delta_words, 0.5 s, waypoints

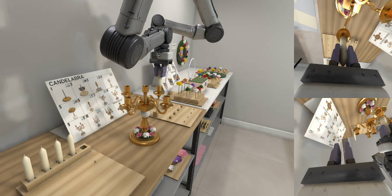R -8 83 1028, -38 82 -42, 74 0 -67, 15. L 67 178 824, -1 100 -2, -86 0 52, 20. Base. Camera 473, 1 34 94, 100 -2 0

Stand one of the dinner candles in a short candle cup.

R right 0 L down 9 close 5 B500500500
